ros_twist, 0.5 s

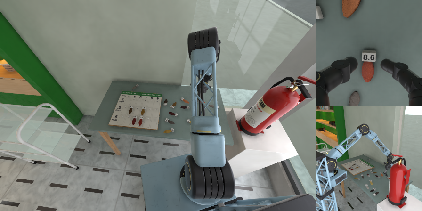R 695 -352 51, 0 0 -100, 89 -46 0, 38, tips 0 -32 175, 30 124 157, 0 30 178, -30 125 157. Camera 14 186 916, 61 -14 -78, -23 -97 0

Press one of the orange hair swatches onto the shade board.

twist: {linear: {x: 0.001, y: 0.000, z: -0.047}, angular: {x: 0.00, y: 0.00, z: 0.00}}
gripper: {position: 0.029}
thumb: {thumb_x: 0.000, thumb_y: 0.007, thumb_z: 0.000}
index: {index_x: 0.000, index_y: 0.000, index_z: 0.000}
middle: {middle_x: 0.000, middle_y: -0.010, middle_z: 0.000}
ring: {ring_x: 0.000, ring_y: 0.000, ring_z: 0.000}
